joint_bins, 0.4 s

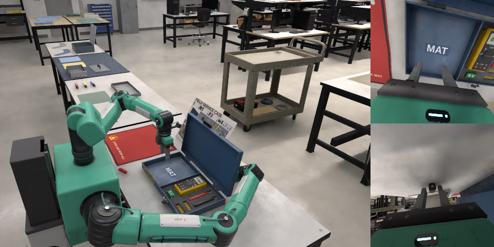R joints 79 20 -79 59 -59 62 -63, 754 3 19, 0 77 -64, -100 0 0, 30. L joints 110 51 -95 124 -74 92 77, 457 200 119, 0 0 -100, 7 -100 0, 50. Torso joints 505. Base. Camera 26 -948 942, 38 80 -46, 91 -42 2

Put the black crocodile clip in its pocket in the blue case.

128 128 128 128 128 128 128 62 128 128 128 128 128 128 128 116 128 128 128 128
